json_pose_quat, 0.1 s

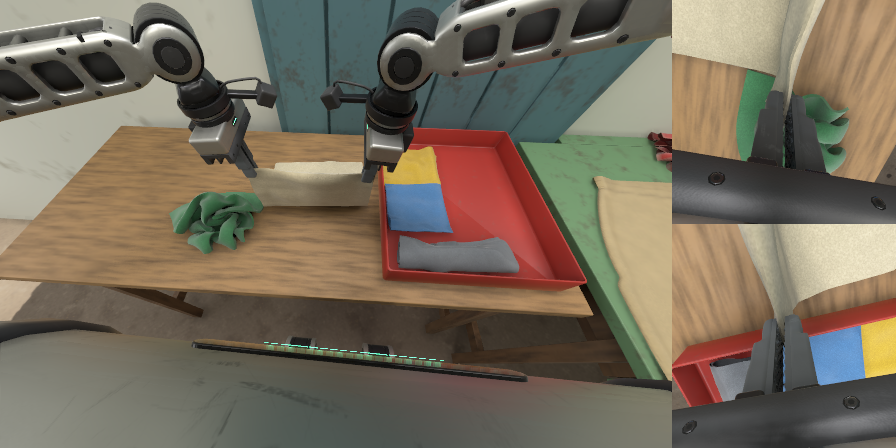R 425 -27 953, 8 11 -99, 100 3 8, 4. L 418 202 953, 8 -10 -99, -100 -3 -8, 4. Base. Head 5 58. Camera 109 6 1269, 53 5 -85, 9 -100 0
{"right": {"position": [0.425, -0.027, 0.953], "rotation": [0.009, -0.694, -0.717, -0.066], "gripper": 0.004}, "left": {"position": [0.418, 0.202, 0.953], "rotation": [0.008, 0.716, -0.695, 0.064], "gripper": 0.004}, "base": [0.000, 0.000, 0.000], "head": [0.088, 1.011]}

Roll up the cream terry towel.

{"right": {"position": [0.444, -0.027, 0.979], "rotation": [0.020, -0.695, -0.717, -0.053], "gripper": 0.000}, "left": {"position": [0.436, 0.203, 0.979], "rotation": [0.018, 0.717, -0.695, 0.056], "gripper": 0.000}}
